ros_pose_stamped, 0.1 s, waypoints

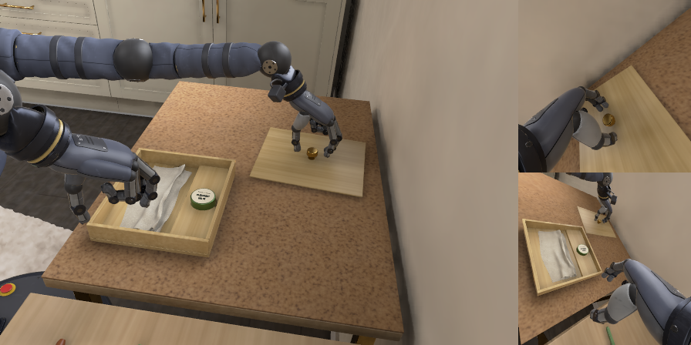R 405 -235 157, 0 0 -100, 92 39 0, 67, tips 15 5 125, 23 88 126, 6 88 126, -10 40 66, -21 39 60. L 785 61 35, 0 0 -100, -96 28 0, 52, tips 15 -14 125, 24 -81 125, 6 -81 125, -10 -41 66, -21 -39 60. Base. Camera 529 -694 557, 14 78 -61, 99 -14 5
right_pose: {position: {x: 0.4054, y: -0.2349, z: 0.1567}, orientation: {x: -0.550, y: -0.835, z: -0.002, w: 0.000}}
right_gripper: {position: 0.0673}
right_thumb: {thumb_x: 0.0151, thumb_y: 0.0055, thumb_z: 0.1246}
right_index: {index_x: 0.0233, index_y: 0.0877, index_z: 0.1258}
right_middle: {middle_x: 0.0064, middle_y: 0.0877, middle_z: 0.1256}
right_ring: {ring_x: -0.0098, ring_y: 0.0404, ring_z: 0.0659}
right_little: {little_x: -0.0214, little_y: 0.0388, little_z: 0.0596}
left_pose: {position: {x: 0.7852, y: 0.0612, z: 0.0345}, orientation: {x: 0.600, y: -0.800, z: 0.000, w: 0.001}}
left_gripper: {position: 0.0517}
left_thumb: {thumb_x: 0.0149, thumb_y: -0.0138, thumb_z: 0.1247}
left_index: {index_x: 0.0236, index_y: -0.0805, index_z: 0.1253}
left_middle: {middle_x: 0.0062, middle_y: -0.0805, middle_z: 0.1252}
left_ring: {ring_x: -0.0100, ring_y: -0.0405, ring_z: 0.0661}
left_little: {little_x: -0.0214, little_y: -0.0394, little_z: 0.0597}
base: {forward: 0.0000, left: 0.0000, turn_left: 0.000}

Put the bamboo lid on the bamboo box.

right_pose: {position: {x: 0.3935, y: -0.2496, z: 0.1570}, orientation: {x: -0.570, y: -0.822, z: 0.000, w: -0.001}}
right_gripper: {position: 0.0682}
right_thumb: {thumb_x: 0.0152, thumb_y: 0.0051, thumb_z: 0.1245}
right_index: {index_x: 0.0232, index_y: 0.0886, index_z: 0.1258}
right_middle: {middle_x: 0.0066, middle_y: 0.0885, middle_z: 0.1259}
right_ring: {ring_x: -0.0099, ring_y: 0.0404, ring_z: 0.0661}
right_little: {little_x: -0.0208, little_y: 0.0394, little_z: 0.0597}
left_pose: {position: {x: 0.7854, y: 0.0610, z: 0.0305}, orientation: {x: 0.600, y: -0.800, z: 0.001, w: 0.001}}
left_thumb: {thumb_x: 0.0149, thumb_y: -0.0136, thumb_z: 0.1247}
left_index: {index_x: 0.0236, index_y: -0.0809, index_z: 0.1256}
left_middle: {middle_x: 0.0063, middle_y: -0.0807, middle_z: 0.1252}
left_ring: {ring_x: -0.0100, ring_y: -0.0408, ring_z: 0.0661}
left_little: {little_x: -0.0211, little_y: -0.0394, little_z: 0.0602}
base: {forward: 0.0002, left: 0.0000, turn_left: 0.000}
